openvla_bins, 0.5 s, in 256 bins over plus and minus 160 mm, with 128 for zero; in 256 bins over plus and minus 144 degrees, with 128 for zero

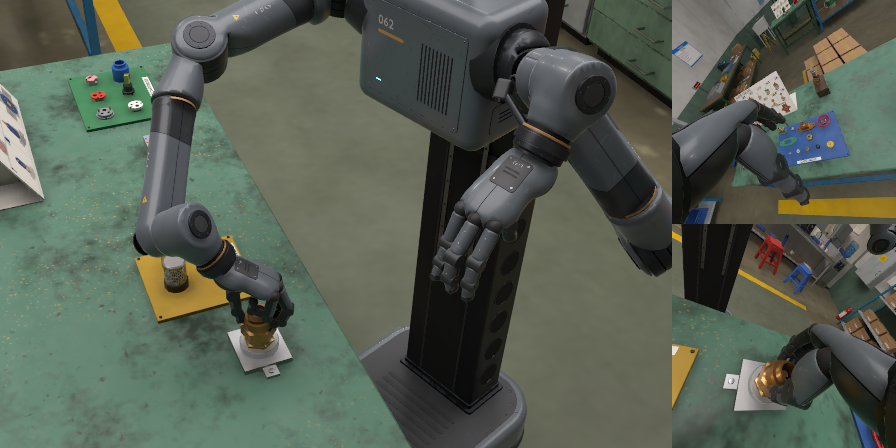R -127 151 1448, -3 78 63, 100 4 0, 38, tips 16 18 124, 26 71 124, 6 73 125, -14 43 57. L 169 35 1040, -2 78 63, 73 -41 54, 96, tips 17 13 122, 29 -106 123, 6 -107 125, -18 -107 121. Base. Camera 1106, 2 -78 -63

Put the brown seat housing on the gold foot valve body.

128 129 128 127 167 159 60 128 128 128 128 128 128 128 128 128 128 128 128 128 128 128 128 128 128 255 128 128 128 128 128 128 128 128 128 128 128 128 128 128 128
